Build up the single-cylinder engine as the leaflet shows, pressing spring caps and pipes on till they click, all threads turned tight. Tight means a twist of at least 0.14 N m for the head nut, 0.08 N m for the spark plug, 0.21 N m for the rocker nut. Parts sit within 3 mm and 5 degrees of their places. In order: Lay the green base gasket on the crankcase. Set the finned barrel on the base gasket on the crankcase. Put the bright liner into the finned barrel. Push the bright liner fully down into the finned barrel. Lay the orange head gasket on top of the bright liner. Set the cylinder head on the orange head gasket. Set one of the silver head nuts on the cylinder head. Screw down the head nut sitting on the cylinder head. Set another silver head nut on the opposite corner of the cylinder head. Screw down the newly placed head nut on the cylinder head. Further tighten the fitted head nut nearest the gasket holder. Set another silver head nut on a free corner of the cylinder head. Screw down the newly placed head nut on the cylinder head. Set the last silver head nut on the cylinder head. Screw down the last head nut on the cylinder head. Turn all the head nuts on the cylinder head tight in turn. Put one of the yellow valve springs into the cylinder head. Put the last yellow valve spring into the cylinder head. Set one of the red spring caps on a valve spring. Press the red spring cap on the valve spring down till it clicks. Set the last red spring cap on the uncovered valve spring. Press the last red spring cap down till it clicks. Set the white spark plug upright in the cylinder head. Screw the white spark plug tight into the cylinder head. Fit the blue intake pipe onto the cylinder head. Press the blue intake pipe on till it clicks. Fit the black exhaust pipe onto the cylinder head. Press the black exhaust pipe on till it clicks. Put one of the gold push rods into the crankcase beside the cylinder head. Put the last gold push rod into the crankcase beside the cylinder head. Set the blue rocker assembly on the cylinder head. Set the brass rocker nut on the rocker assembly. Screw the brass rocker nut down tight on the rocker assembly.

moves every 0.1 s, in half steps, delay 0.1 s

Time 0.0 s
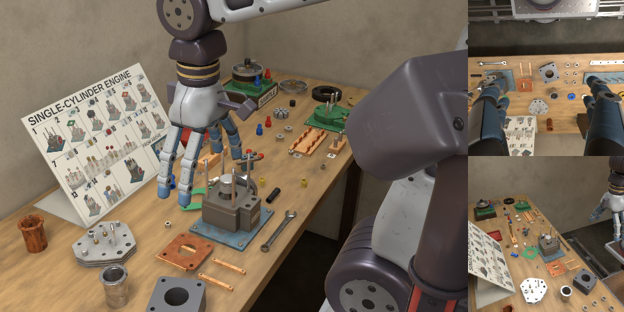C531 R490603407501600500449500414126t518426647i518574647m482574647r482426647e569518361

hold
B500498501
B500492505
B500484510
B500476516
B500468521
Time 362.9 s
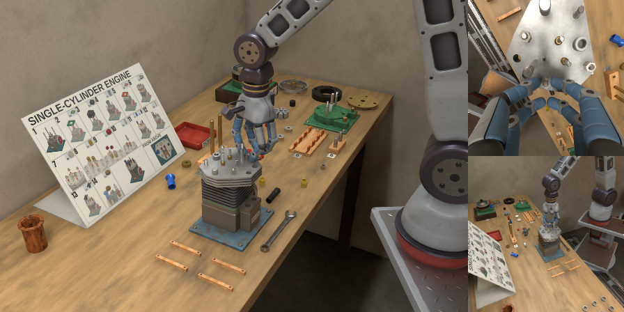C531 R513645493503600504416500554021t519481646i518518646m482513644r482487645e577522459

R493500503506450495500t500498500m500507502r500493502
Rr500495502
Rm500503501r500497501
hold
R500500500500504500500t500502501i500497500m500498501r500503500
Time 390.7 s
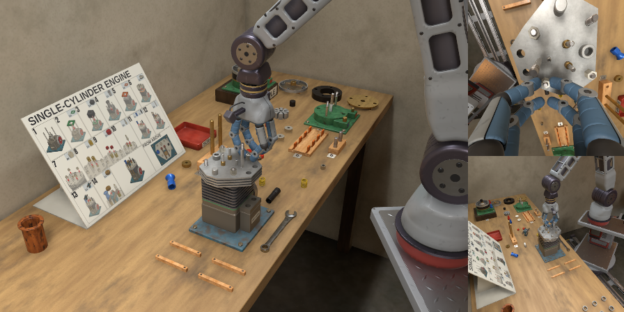C531 R515646492501600501443500582008t518488646i518511646m482505643r482494643e577522459

R509500484498618503500t500516493i500477489
R504500483499612502500t500515493
R501500488499574502500t500514494i500478490m500485493r500515493
Rt500513494i500480490m500487493r500513493
Rt500511495i500481492m500488494r500512494
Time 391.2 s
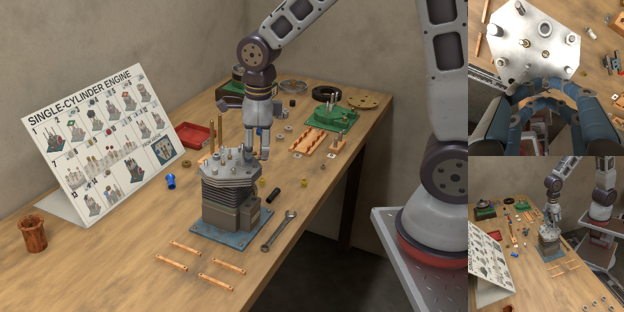C531 R515646489500600500505500600007t518488646i518512646m482505644r482494644e579521458

Rt500510496i500483493m500490495r500510495
Rt500507497i500488495m500493497r500507497
R500500500500496500500t500503499i500496499m500497499r500503499
R499500502500488500500t500500499i500500499m500501500r500501500
R499500504500466500500t500499500i500501500r500499500
R499500509501442498500
R496500512501412498500t500499500i500501500m500500499r500499500
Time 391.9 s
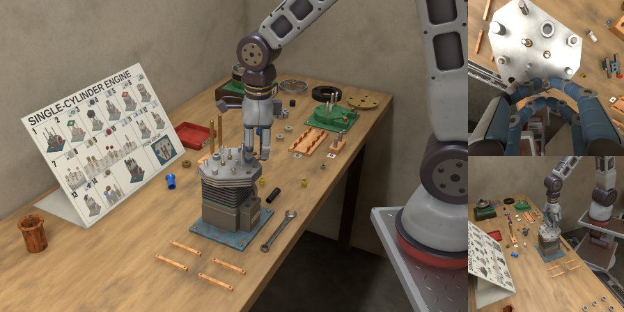C531 R515646490500600500488500599011t518487646i518514646m482507644r482492644e579521458

R493500514501390498500t500497500i500502500m500502500r500497500
R488500514505380493500t500494500i500505500m500508501r500493501
R485498511511386491500t500494500i500505500m500510502r500492501
R489498505509426494500t500497500i500503500r500493501
R497500501502470497500i500502500m500506501r500495501
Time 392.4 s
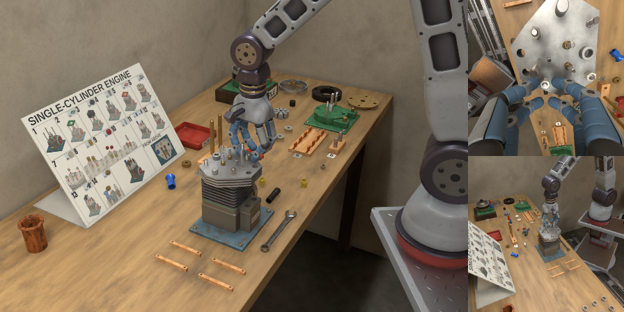C531 R513645493503600506411500545022t518480646i518519646m482515646r482485645e576522458

hold
R500500500500500500500m500502501r500498501
Ri500500501m500499501r500500501
R502500501500504500500t500504501i500496501m500496501r500504501
R502502501500508500500m500495500
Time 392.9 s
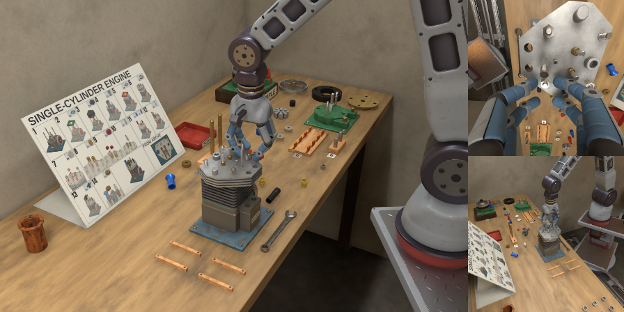C531 R513645493504600506410501543022t518481646i518519646m482518647r482482647e576522458

R503502499499512502500t500504500i500495500m500495500r500505500
R504502498497518501500i500498499m500498499r500502499
R504502498496534502500t500508497i500489496m500489496r500511496
R505502496494552505500t500514495i500481492m500481491r500519491
R510502492495580507500t500517492i500477489m500476488r500524488
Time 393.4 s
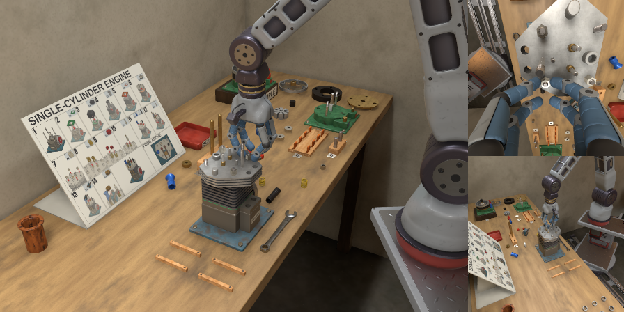C531 R514646493503600503420500560010t518486646i518512645m482509645r482491645e577522459

R511502488497606505500m500483491r500518491
R509500484498618503500i500478489m500483491
R504500483499612502500
R501500488499572502500
R501500496500530500500
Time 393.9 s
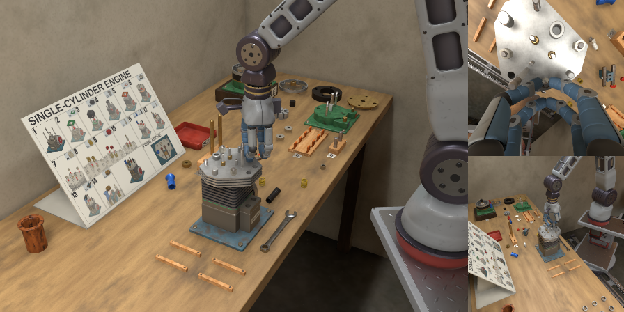C531 R515646489501600500499500600007t518488645i518512645m482505643r482495644e579521458

R501498498500506500500
hold
Rt500511496i500483493m500487494r500513494
R500500500500494500500t500504499i500494498m500495498r500505498
R499500502500486500500t500499500i500500499m500501500r500499500
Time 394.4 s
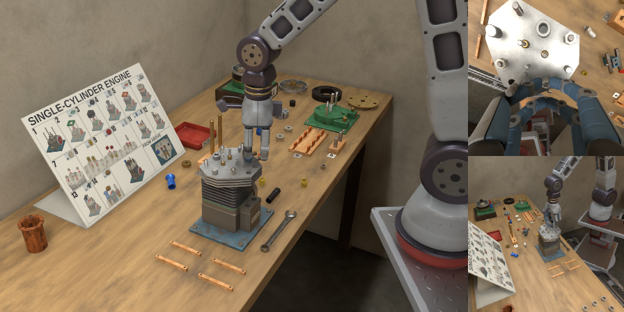C531 R515646489501600500503500600008t518488646i518512646m482506644r482494644e579521457

R499500504500466500500i500500499
R499500509500442500500i500500499
R496500512500412500500t500499500i500500499m500501500r500499500
R493500514501390498500t500497500i500502500m500502500r500498500
R488498514505380493500t500496500i500503500m500503500r500497500
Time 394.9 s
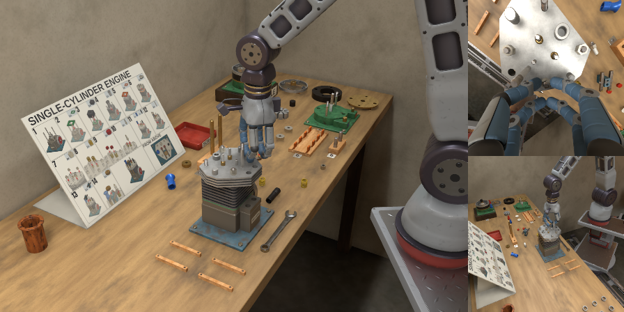C531 R515646491501600500446500584013t518485646i518515645m482508644r482492644e578521459

R485498511511386491500
R489500505509426494500m500506501r500494501
R496500502504470498500i500501501m500507502r500493502
Rt500499501
hold
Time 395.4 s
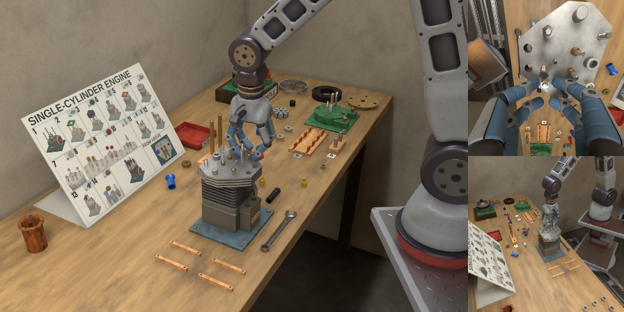C531 R513646493503600506410500543019t518483646i518517646m482514645r482486645e576522458

R500500500500502500500m500501501r500500501
R501500498500504500500t500503501i500497501m500497501r500504501
R503500499498508499500t500504500i500496500
R503502499497512501500t500505500i500495500m500496500
R503502499497518501500t500504499i500494498m500494498r500506498
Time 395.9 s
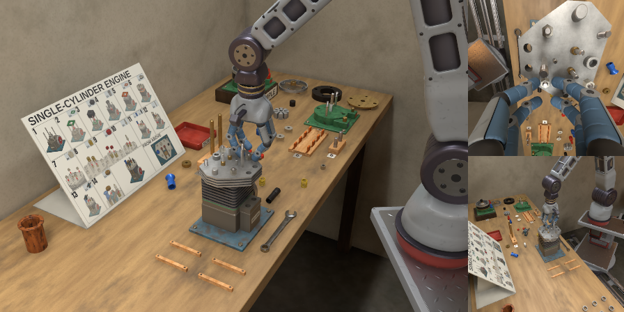C531 R513645493504600505411501546013t518485647i518515647m482514647r482487647e576522459

R504502498496532502500t500510496i500486494m500486494r500515493
R505502496495552504500t500515493i500479490m500479490r500522489
R508502491495582507500
R509502487495606507500t501515493
R509500484498618503500
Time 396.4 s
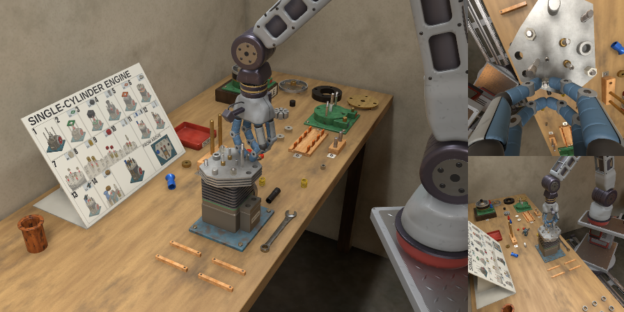C531 R515646492501600501443500582007t518488646i518511645m482506644r482495644e578521459

R504500483499612502500t501513494m500486493r500514493
R501500488500574500500
Ri500482492r500513494
Rm500487494
Rt500512495
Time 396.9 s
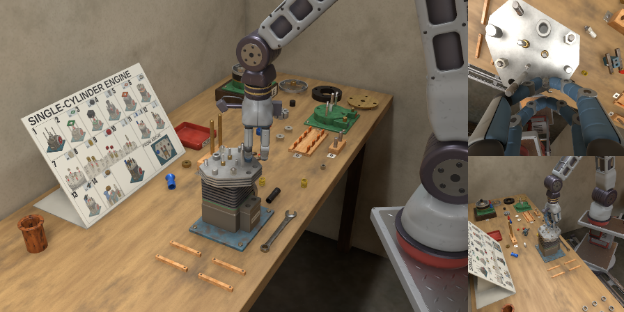C531 R515646489501600500505500600007t518488646i518512646m482506644r482495644e579521458

Rt500509496i500487494m500490495r500510495
R500500500500496500500t500503499i500495499m500496499r500503499
R500500500500488500500t500499500i500501500m500500499r500499500
R499500504500466500500m500501500
R499500509500440500500t500499500r500499500
R496500512500412500500t500499500i500500499m500501500
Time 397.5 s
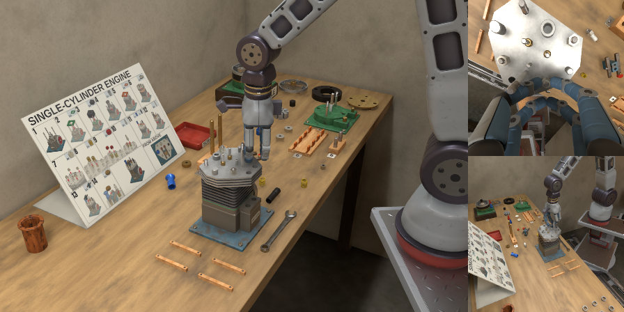C531 R515646490501600500488500599011t518487646i518514646m482508644r482493644e579521458

R493500514501390498500t500497500i500502500m500503500r500497500
R488500514506380495500t500496500i500503500m500504500r500496500
R485498511510386492500i500503500
R489498505507426493500i500501500r500498500
hold
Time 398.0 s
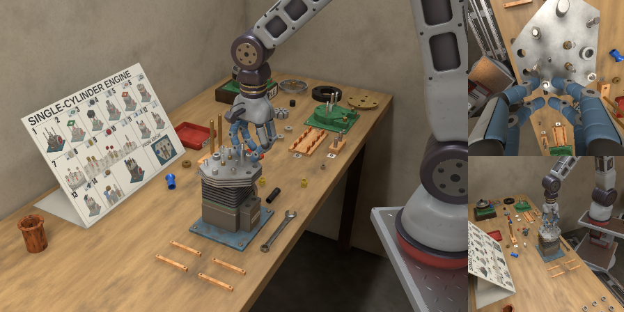C531 R513645493503600505411501545019t518483646i518517646m482511644r482489644e576522458

R500500500501496498500
R502500501502500501500t500501500
hold
R500500500500500500500
Rt500499500i500501500m500504501r500495501
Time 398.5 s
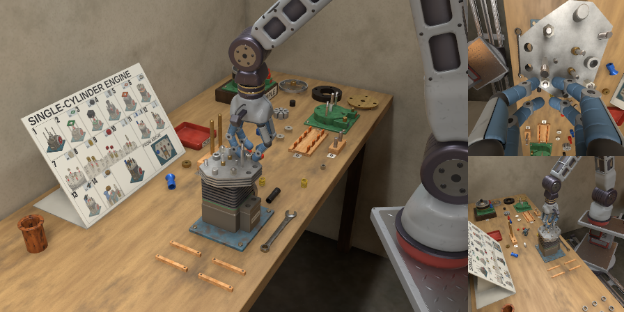C531 R513645493503600506410500543018t518483646i518517646m482512644r482489644e576522458

Rm500505501r500494501
Rt500500501i500500501m500503502r500498502
R500500500500504500500t500504501i500496501m500499502r500501502
R502500501499508502500
R503502499499512502500t500502500i500498500m500499500r500500501
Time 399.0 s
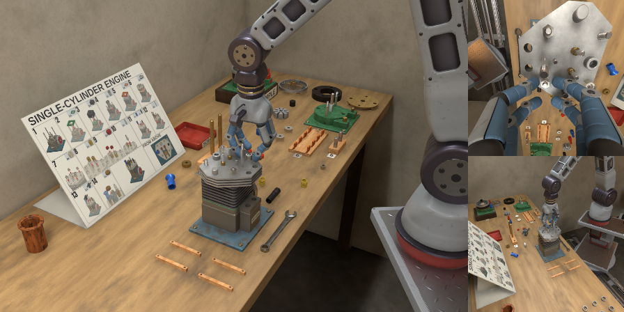C531 R513645493503600506411500546014t518485647i518515647m482514647r482486647e576522458

R503502499497516501500t500507497i500490496m500491496r500510496
R504502498496532502500t500513494i500482492m500482492r500519491
R507502497494552505500t500517492i500477488m500477489r500524487
R508502491495582507500i500479490m500483492r500517491
R509502487497606505500t500516493i500478490m500484492r500517492
